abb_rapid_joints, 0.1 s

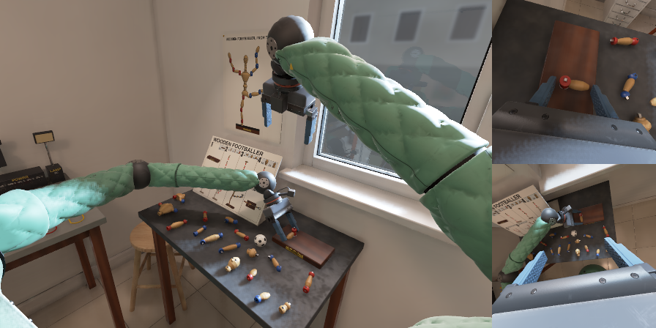R joints 107 36 -68 106 -85 100 -110, 719 -72 470, 35 19 -92, 7 -98 -17, 110. L joints 79 32 -83 87 107 -59 -43, 867 -24 38, -1 -65 -76, -100 1 1, 66. Torso joints 480. Camera 216 -413 630, 66 63 -39, 70 -72 2
T_ROB_R: MoveAbsJ [106.7,36.2,-67.6,105.6,-84.8,99.8,-110.1], vmax, fine, tool0;
T_ROB_R: g_MoveTo 110.0;
T_ROB_L: MoveAbsJ [79.4,31.9,-83.2,87.2,107.1,-58.8,-43.2], vmax, fine, tool0;
T_ROB_L: g_MoveTo 66.5;
Set_torso [480.0];

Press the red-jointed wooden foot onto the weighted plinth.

T_ROB_R: MoveAbsJ [106.0,36.6,-67.8,105.2,-84.0,100.2,-110.9], vmax, fine, tool0;
T_ROB_L: MoveAbsJ [79.7,32.4,-82.8,87.4,107.4,-59.4,-43.3], vmax, fine, tool0;
